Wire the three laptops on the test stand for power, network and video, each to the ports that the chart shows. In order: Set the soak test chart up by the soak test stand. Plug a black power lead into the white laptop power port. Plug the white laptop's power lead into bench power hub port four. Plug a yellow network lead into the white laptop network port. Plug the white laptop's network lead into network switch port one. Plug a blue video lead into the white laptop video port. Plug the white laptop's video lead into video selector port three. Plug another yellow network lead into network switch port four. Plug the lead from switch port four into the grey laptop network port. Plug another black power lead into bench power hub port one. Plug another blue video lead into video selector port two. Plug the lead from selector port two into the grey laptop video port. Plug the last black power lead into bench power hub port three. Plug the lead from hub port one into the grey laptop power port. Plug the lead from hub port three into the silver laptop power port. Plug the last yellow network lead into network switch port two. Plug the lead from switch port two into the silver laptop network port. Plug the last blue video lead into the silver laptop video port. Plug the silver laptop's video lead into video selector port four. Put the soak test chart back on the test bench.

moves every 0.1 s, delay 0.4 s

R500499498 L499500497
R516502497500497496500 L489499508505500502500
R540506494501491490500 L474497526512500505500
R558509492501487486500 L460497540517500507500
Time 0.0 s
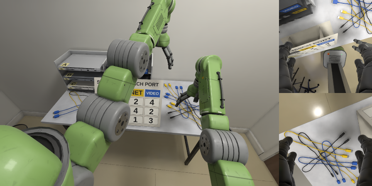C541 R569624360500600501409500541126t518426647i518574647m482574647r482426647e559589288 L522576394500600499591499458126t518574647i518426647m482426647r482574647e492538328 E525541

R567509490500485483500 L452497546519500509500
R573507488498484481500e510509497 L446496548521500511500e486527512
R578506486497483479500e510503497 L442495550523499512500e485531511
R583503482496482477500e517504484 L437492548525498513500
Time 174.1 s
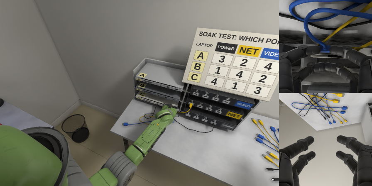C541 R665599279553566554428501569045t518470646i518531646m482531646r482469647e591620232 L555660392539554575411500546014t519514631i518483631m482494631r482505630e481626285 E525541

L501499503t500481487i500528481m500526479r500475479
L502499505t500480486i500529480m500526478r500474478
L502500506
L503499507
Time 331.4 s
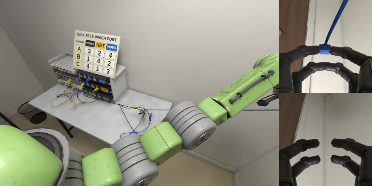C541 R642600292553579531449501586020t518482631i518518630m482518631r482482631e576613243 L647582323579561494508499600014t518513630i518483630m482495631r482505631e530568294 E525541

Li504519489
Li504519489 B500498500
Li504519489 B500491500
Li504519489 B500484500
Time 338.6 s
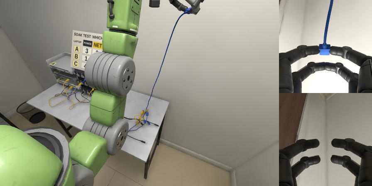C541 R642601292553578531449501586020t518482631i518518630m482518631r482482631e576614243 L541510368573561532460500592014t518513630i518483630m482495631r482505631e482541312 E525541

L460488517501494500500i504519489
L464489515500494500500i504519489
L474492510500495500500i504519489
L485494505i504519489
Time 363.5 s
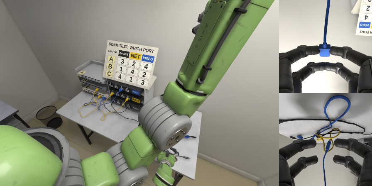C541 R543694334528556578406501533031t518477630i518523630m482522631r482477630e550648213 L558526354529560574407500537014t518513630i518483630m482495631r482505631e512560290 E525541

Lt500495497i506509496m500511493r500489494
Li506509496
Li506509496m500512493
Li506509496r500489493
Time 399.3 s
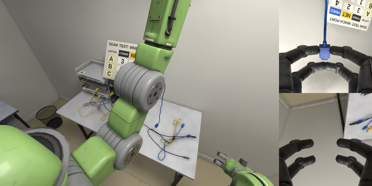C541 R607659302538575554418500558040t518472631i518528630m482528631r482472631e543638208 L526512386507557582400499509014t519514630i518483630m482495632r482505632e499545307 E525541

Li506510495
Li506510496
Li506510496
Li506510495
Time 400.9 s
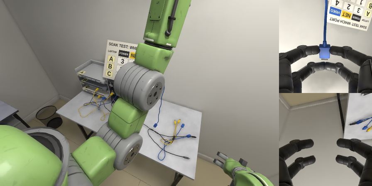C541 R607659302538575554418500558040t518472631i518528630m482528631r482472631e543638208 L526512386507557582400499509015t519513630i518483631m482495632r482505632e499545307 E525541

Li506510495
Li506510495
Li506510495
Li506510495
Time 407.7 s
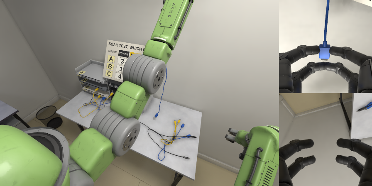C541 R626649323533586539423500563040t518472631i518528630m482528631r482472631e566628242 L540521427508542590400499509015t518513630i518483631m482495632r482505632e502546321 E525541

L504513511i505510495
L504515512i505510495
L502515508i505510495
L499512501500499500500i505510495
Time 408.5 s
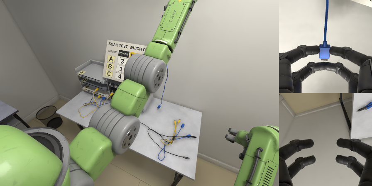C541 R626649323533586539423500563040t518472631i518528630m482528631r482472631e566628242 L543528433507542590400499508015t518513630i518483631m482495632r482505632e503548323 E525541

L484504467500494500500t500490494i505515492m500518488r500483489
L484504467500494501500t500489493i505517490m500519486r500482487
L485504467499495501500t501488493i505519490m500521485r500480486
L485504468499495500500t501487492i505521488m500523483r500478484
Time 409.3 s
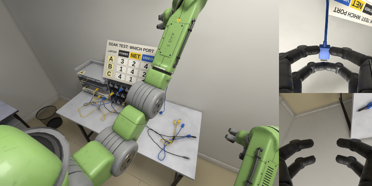C541 R626649323533586539423500563040t518472631i518528630m482528631r482472631e566628242 L533534413498542591400499498014t518513630i518483631m482495632r482505631e503568316 E525541

L484513469499494500500i505521488
L484513469499494500500i505521488
L485513469499495500500i505521488
L485514469499495500500i505521488
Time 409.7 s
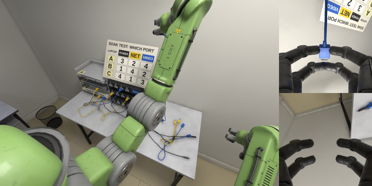C541 R626649323532586539423500563040t518472631i518528630m482528631r482472631e566628242 L527536400491542591400500491014t518513630i518483630m482495632r482505631e504576310 E525541

L485514470499494500500i505521488
L485514470499494501500i505521488
L485515473499495501500i505521488
L486518477500496500500i505521488
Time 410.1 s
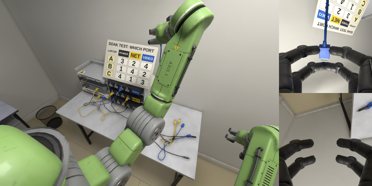C541 R626649323533586539423500563040t518472631i518528630m482528631r482472631e566628242 L520542387485542590401500484014t518513630i518483630m482495632r482505631e503584303 E525541

L488523483500497500500i505521488
L491529489499498500500i505521488
L493533495i505521488
L495534498i505521488
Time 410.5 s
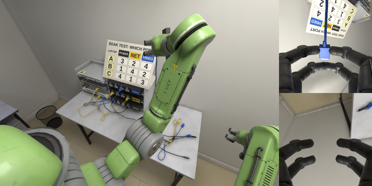C541 R626649323533586539423500563040t518472631i518528630m482528631r482472631e566628242 L515547376479542589403500478014t518513630i518483630m482495632r482505631e502592296 E525541

L495535499t500489493i505518491m500520486r500481487
L495535497t500493496i505512495m500514491r500486492
L495534497t500494497i505510496m500512493r500488493
L495531498i505510496
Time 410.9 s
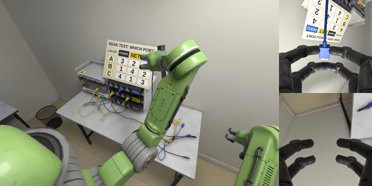C541 R626649323532586539423500563040t518472631i518528630m482528631r482472631e566628243 L511560370477542588403500475014t518513630i518483630m482495632r482505631e498603291 E525541

L495526499t500494496i505510495m500513492
L496518499i505510495
L497510499i505510495
Li505510495
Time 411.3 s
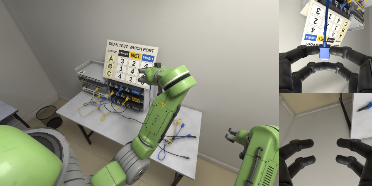C541 R626649323532586539423500563040t518472631i518528630m482528631r482472631e566628242 L509573369477542588403500474014t518513630i518483631m482495632r482505632e491614286 E525541

Li505510495
Li505510495
Li505510495
Li505510495
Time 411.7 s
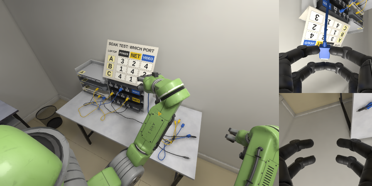C541 R626649324533586539423500563040t518472631i518528630m482528631r482472631e566628242 L508584369476542588403500474014t518513630i518483631m482495632r482505632e487620283 E525541

Li505510495
Li505510495
Li505510495
Li505510495
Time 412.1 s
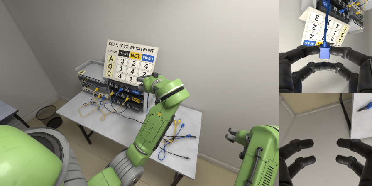C541 R626649324533586539423500563040t518472631i518528630m482528631r482472631e566628242 L508584369476542588403499474014t518513630i518483631m482495632r482505632e487620283 E525541

Li505510495
Li505510495
Li505510495
L499501500i505510495
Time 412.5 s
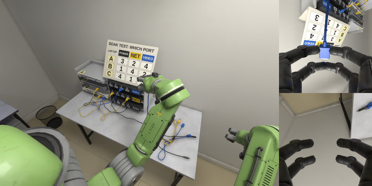C541 R626649323533586539423500563040t518472631i518528630m482528631r482472631e566628242 L508584369476542587403499474014t518513630i518483631m482495632r482505632e487620283 E525541

L499506503499499500500i505510495
L498513507498498499500i505510495
L497522513496496498500i505510495
L496530519494495498500i505510495
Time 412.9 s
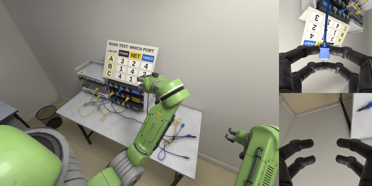C541 R626649323533586539423500563040t518472631i518528630m482528631r482472631e566628242 L508584369476542588403499474014t518513630i518483631m482495632r482505632e487620283 E525541

L495537522493495498500i505510495
L495541524493495498500t500492496i505512494m500515490r500486491
L496542525493494497500t500491495i505514493m500517489r500484490
L495541524493494497500t500490494i505516491m500518487r500482488
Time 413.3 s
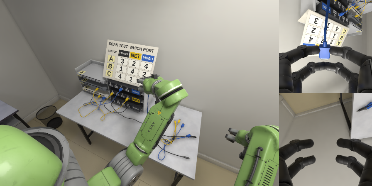C541 R626649324533586539423500563040t518472631i518528630m482528631r482472631e566628243 L507590373474545585404500471014t518513630i518483631m482495632r482505632e486620284 E525541

L492541521494496497500t500488493i505518490m500520485r500481486
L488541516496497498500t500487492i505520488m500522483r500479484
L483540511498498498500i505521488r500478484
L479540507499499499500i505521488
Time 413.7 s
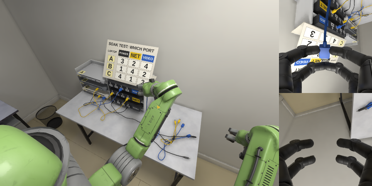C541 R626649323533586539423500563040t518472631i518528630m482528631r482472631e566628242 L506607383469555577407499463014t518513630i518483631m482495632r482505632e485622288 E525541

L478540505i505521488
L478540505t500488493i505519490m500521485r500480486
L478541505t500489494i505517491m500519487r500482488
L478541505t501491494i505515492m500517488r500484489
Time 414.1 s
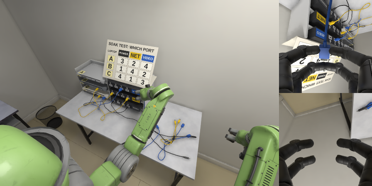C541 R626649323533586539423500563040t518472631i518528630m482528631r482472631e566628242 L502623390466561572409499458014t518513630i518483631m482495632r482505631e482625290 E525541

L477541505t501489494i505517491m500519487r500482488
L476542503t500488493i505519490m500521485r500480486
L476541501t500487491i505521488m500522483r500478484
L476541500i505521488
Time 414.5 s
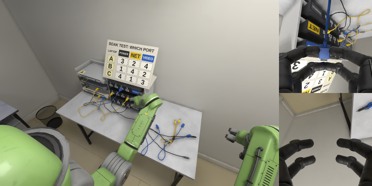C541 R626649323533586539423500563040t518472631i518528630m482528631r482472631e566628242 L493641393466561571410499457014t517513630i518483631m482495632r482505631e476632286 E525541

L476540499i505521488
L475540498i505521488
L474540497i505521488
L474539496i505521488
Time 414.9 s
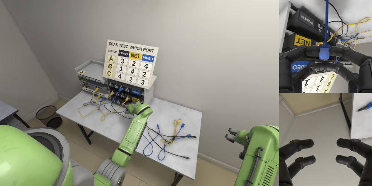C541 R626649323533586539423500563040t518472631i518528630m482528631r482472631e566628242 L482661396466561571410499457014t518513630i518483631m482495632r482505631e470637281 E525541

L475536496i505521488
L478532497i505521488
L485524499i505521488
L491516499i505521488
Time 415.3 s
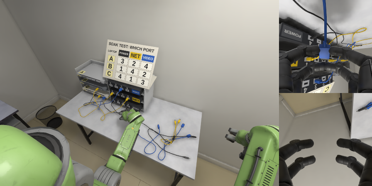C541 R626649323533586539423500563040t518472631i518528630m482528631r482472631e566628242 L471679396466561571409499458014t518513630i518483631m482495632r482505631e466641277 E525541

L496507499i505521488
Lt500491494i505515492m500517488r500484489
Lt500494497i505510496m500512493r500488493
Li505510496
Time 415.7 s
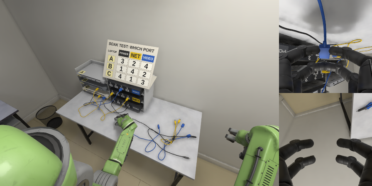C541 R627649323533586539423500563040t518472631i518528630m482528631r482472631e566628242 L463693395466561571409499458014t518513630i518483631m482495632r482505631e464643275 E525541

Li505510495
Li505510495m500513492
Li505510495
L499501500t500495497i505509496m500512493r500489494
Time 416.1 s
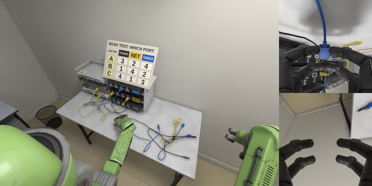C541 R626649323533586539423500563040t518472631i518528630m482528631r482472631e566628242 L461695395466561571409499458014t518513630i518483631m482495632r482505631e464644275 E525541

L499504500i504508496m500511493r500490494
L499507501i504507497m500510494r500491495
L498509503t501496498i504507497
L497511504i503507497m500509495r500492495
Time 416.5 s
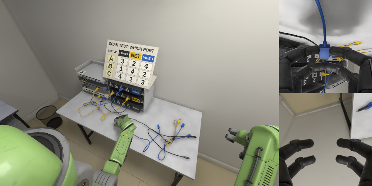C541 R626649323533586539423500563040t518472631i518528630m482528631r482472631e566628242 L462695395466561571409499458014t518513630i518483631m482495632r482505632e464644275 E525541

L497512503i503506497
L497511503t500496498i503506497
L497511503i503506497
L497511503i503506497
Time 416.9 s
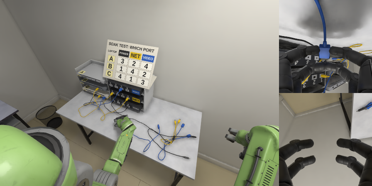C541 R626649324533586539423500563040t518472631i518528630m482528631r482472631e566628242 L461698396466561571409499458015t518513630i518482631m482495632r482505632e464644277 E525541

L497511503i503506497
L496509503i503506498
L497506502i503506498
L498503500i503506498m500508495r500492496
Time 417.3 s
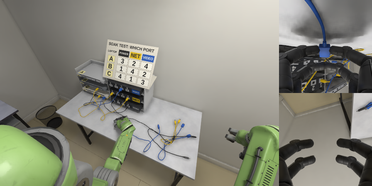C541 R626649323533586539423500563040t518472631i518528630m482528631r482472631e566628242 L460703398466561571409499458015t519514630i518482631m482495632r482506632e464644280 E525541

L499501499t500497498i503506497
Li503506497
Li503505498
Li503505498
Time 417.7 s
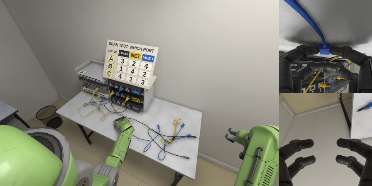C541 R626649323533586539423500563040t518472631i518528630m482528631r482472631e566628242 L459707399466561571409499458015t519514630i518482631m482495632r482506632e464644282 E525541

Li503506498
Li503506498
Lt500494497i503509496m500511493r500489493
Lt500493497i503510495m500513492r500488492
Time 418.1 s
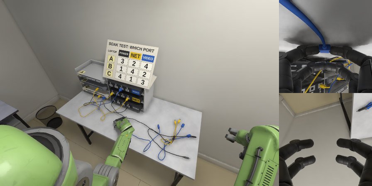C541 R626649323533586539423500563040t518472631i518528630m482528631r482472631e566628242 L458707399466561571409499458015t519514630i518482631m482495632r482506632e464644282 E525541

L500496499i503511495r500487492
L500491499i503511495
L501482497i503511495
L502473493t500494496i503511495
L503476493i503511495
L501488496t500492495i503513494m500515490r500486491
Lt500494497i503511495m500513492r500488493
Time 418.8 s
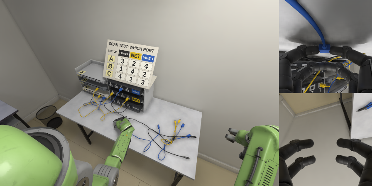C541 R626649323533586539423500563040t518472631i518528630m482528631r482472631e566628242 L458707399466561571409499458015t519513630i518482631m482495632r482505632e464644282 E525541

Li503511495
Li503511495
Li503511495
L500499498i503511495
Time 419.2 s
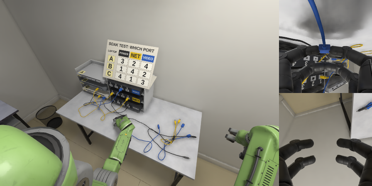C541 R626649323533586539423500563040t518472631i518528630m482528631r482472631e566628243 L459698397466561572409500458014t519513630i518482631m482495632r482505632e464644278 E525541

Li503511495
Li503511495
R500499499e502503503 Li503511495e500504501
Re503505505 L500499500i503511495e500508500
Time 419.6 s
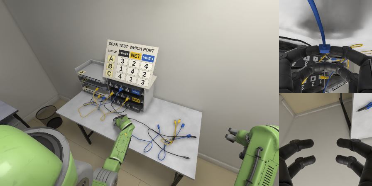C541 R626649323533586539423500563040t518472631i518528630m482528631r482472631e566628242 L459698397466561571409499458014t519513630i518483631m482495632r482505632e464644278 E525541

Re503507505 Li503511495e500511499
R500498499e504507505 Li503511495e500512499
Re504508506 L499499499i504511495e500514499
Re504509506 L499498499i504510495e500516499
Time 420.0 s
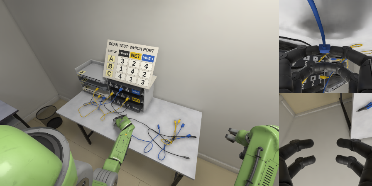C541 R627648324533586539423500563040t518472631i518528630m482528631r482472631e566628243 L459697397466561571409499458014t519513630i518483631m482495632r482505632e464644278 E525541

Re505510507 Li504510495e500517499
Re505509507 Li504511495e500517500
Re504508507 Li504511495e501516501
Re505508507 Li504510495e501514502
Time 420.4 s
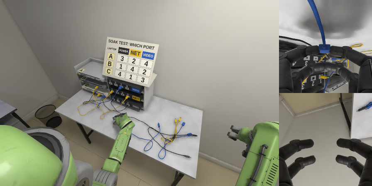C541 R627643323533586539423500563040t518472631i518528630m482528631r482472631e568627244 L460693397466561572409500458014t519513630i518483631m482495632r482505632e463644277 E525541

Re504507506 Li504510495e501513502
Re504506505 Li504511495e501512502
Re503505505 Li504511495e501510502
Re503504504 Li504510495e501508502
